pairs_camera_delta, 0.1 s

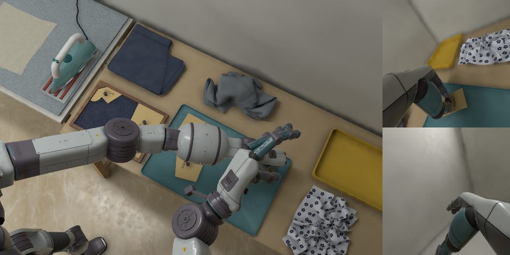R 205 64 956, 88 -22 42, 9 -78 -61, 119, tips 21 -14 152, 30 130 154, 6 130 154. L 315 157 1684, 0 35 94, -98 18 -7, 2, tips 21 -40 153, 24 -71 155, 9 -54 80. Camera 2489, 1 -36 -93

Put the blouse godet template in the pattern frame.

R: position x=+0 y=+0 z=+0 rotation rx=+0.0 ry=+0.0 rz=+0.1 thumb thumb_x=+0 thumb_y=+0 thumb_z=+0 index index_x=+0 index_y=+0 index_z=+0 middle middle_x=+0 middle_y=+0 middle_z=+0 | L: position x=-31 y=-15 z=-15 rotation rx=-0.6 ry=+0.2 rz=+1.5 grip=-2 thumb thumb_x=+1 thumb_y=-9 thumb_z=-2 index index_x=+1 index_y=+9 index_z=-3 middle middle_x=+0 middle_y=-1 middle_z=-1
